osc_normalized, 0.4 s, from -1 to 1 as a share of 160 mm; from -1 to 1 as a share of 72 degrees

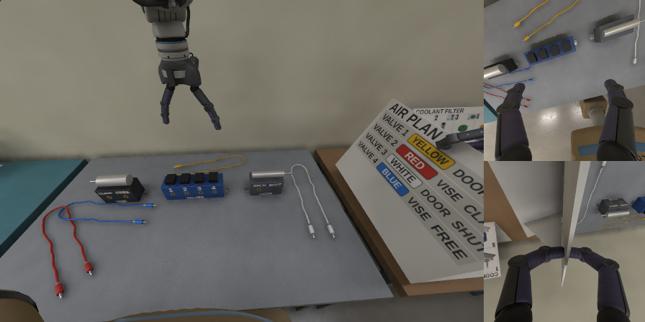R 488 -389 346, 46 32 -83, -26 94 22, 0, tips 0 -6 129, 0 8 130. L 453 227 367, 0 0 -100, 0 -100 0, 126, tips 0 75 146, 0 -74 147. Base. Head 12 42. Camera 100 14 583, 72 15 -68, 20 -98 0

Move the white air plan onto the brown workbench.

[0.138, -0.194, -0.263, 0.000, 0.000, 0.000, 1.00, 0.000, 0.000, 0.000, 0.000, 0.000, 0.000, 0.003, -0.001, 0.000, 0.000, 0.000, 0.000, -1.00, 0.000, 0.000, 0.000, 0.000, 0.000, 0.000, 0.000, 0.000, 0.000, 0.000, 0.000]
